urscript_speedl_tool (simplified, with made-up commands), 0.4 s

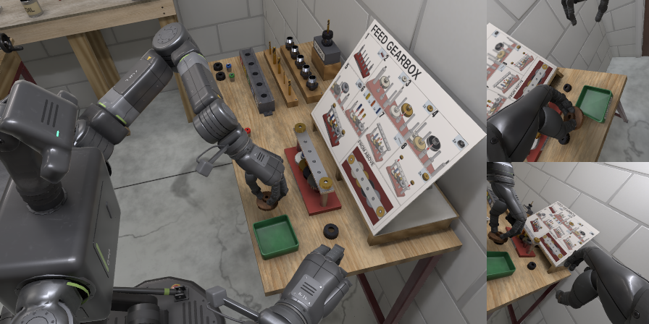R 75 614 272, 32 86 39, 54 -51 67, 51, tips 15 14 124, 23 79 126, 6 79 125, -10 40 66, -21 39 59. L -16 684 499, 0 100 0, -92 0 38, 11, tips 15 -33 124, 24 -57 125, 7 -60 125, -10 -43 56, -22 -42 51. Base. Camera 782, -8 74 66, 99 10 0

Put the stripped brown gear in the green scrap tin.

right: speedl(in_tool([-0.001, 0.000, 0.000, 0.00, 0.00, 0.00]), a=5)
right: rq_move(121)
right: set_thumb([0.000, 0.000, 0.000])
right: set_index([0.000, 0.000, 0.000])
right: set_middle([0.000, 0.000, 0.000])
right: set_ring([0.000, 0.000, 0.000])
right: set_little([0.000, 0.000, 0.000])
left: speedl(in_tool([0.095, -0.075, 0.012, 0.00, 0.01, -0.03]), a=5)
left: rq_move(255)
left: set_thumb([0.000, 0.000, 0.000])
left: set_index([0.000, 0.000, 0.000])
left: set_middle([0.000, 0.000, 0.000])
left: set_ring([0.000, 0.000, 0.000])
left: set_little([0.000, 0.000, 0.000])
set_base([0.000, 0.000, 0.000])
